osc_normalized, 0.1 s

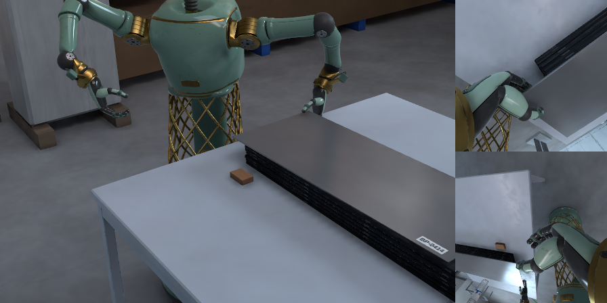R 409 -113 205, 6 99 -12, -6 -11 -99, 40, tips 13 13 105, 18 65 105, 4 66 106. L 123 369 64, 84 -52 -12, 10 -7 99, 30, tips 13 -18 104, 18 -61 105, 3 -61 105. Camera 1995 542 904, -87 -20 -45, -20 98 -4

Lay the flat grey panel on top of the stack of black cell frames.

[0.000, 0.000, 0.000, 0.000, 0.000, 0.000, 0.01, 0.000, 0.000, 0.000, 0.000, 0.000, 0.000, 0.000, 0.000, 0.000, -0.051, -0.069, -0.001, 0.005, 0.014, 0.000, 0.41, 0.000, 0.013, 0.006, 0.000, 0.000, 0.006, 0.000, 0.013, 0.006]
